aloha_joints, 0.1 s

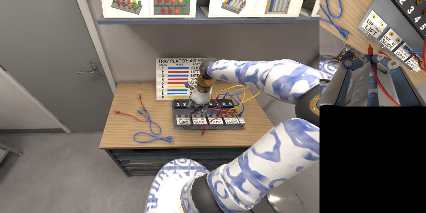R joints 70 28 81 114 -31 65 104, 433 -39 208, -1 -1 -100, 17 -99 1, 6, tips 0 -15 149, 9 0 147, -7 6 147. Torso joints 596. Base. Head 0 50. Camera 17 151 736, 64 0 -77, 0 -100 0
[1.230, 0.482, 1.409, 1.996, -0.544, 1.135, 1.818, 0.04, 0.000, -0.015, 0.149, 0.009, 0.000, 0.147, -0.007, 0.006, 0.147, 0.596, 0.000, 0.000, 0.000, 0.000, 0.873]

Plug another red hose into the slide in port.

[1.113, 0.485, 1.313, 2.010, -0.623, 1.090, 1.877, 0.00, 0.000, -0.010, 0.147, 0.003, -0.005, 0.143, -0.007, 0.004, 0.147, 0.596, 0.000, 0.000, 0.000, 0.000, 0.873]
